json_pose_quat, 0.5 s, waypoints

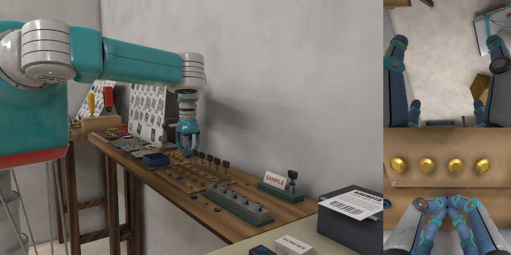R 573 -156 11, 3 2 -100, 88 47 3, 5, tips 0 -9 123, 8 0 123, 0 9 123, -9 0 123. L 269 503 236, 0 0 -100, 42 -91 0, 126, tips 0 73 123, 73 0 123, 0 -73 123, -73 0 123. Base. Camera -240 -864 294, 75 64 -18, 65 -76 0
{"right": {"position": [0.573, -0.156, 0.011], "rotation": [0.005, 0.513, 0.858, 0.017], "gripper": 0.005, "thumb": [0.000, -0.009, 0.123], "index": [0.008, 0.000, 0.123], "middle": [0.000, 0.009, 0.123], "ring": [-0.009, 0.000, 0.123]}, "left": {"position": [0.269, 0.503, 0.236], "rotation": [0.001, -0.976, -0.217, 0.000], "gripper": 0.126, "thumb": [0.000, 0.073, 0.123], "index": [0.073, 0.000, 0.123], "middle": [0.000, -0.073, 0.123], "ring": [-0.073, 0.000, 0.123]}, "base": [0.000, 0.000, 0.000]}

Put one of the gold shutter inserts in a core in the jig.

{"right": {"position": [0.563, -0.190, 0.006], "rotation": [0.015, 0.512, 0.858, 0.034], "gripper": 0.003, "index": [0.009, 0.000, 0.124]}, "left": {"position": [0.269, 0.502, 0.237], "rotation": [0.001, -0.977, -0.213, -0.001], "index": [0.072, 0.000, 0.123]}, "base": [0.000, 0.000, 0.001]}
